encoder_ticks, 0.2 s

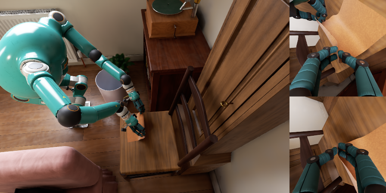R joints 115 83 -112 104 29 -63 -64, 627 -464 550, 56 -49 -67, -57 36 -74, 0, tips 0 -6 143, 12 8 146, -12 9 146. L joints 95 -8 -27 42 34 -42 -12, 632 -303 542, 37 -68 -63, -40 50 -77, 0, tips 0 7 145, 12 -8 146, -12 -7 146. Torso joints 194. Camera 601 -813 1502, 6 55 -84, 100 -10 0
3353,2996,772,3226,2380,1336,1324,0,0,-6,143,12,8,146,-12,9,146,3126,1953,1736,2520,2434,1570,1912,0,0,7,145,12,-8,146,-12,-7,146,194

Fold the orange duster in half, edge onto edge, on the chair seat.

3332,2954,755,3174,2331,1356,1388,0,0,5,138,12,-2,142,-12,-3,141,3140,1940,1725,2429,2445,1684,1836,0,0,-7,137,12,4,141,-12,4,141,193
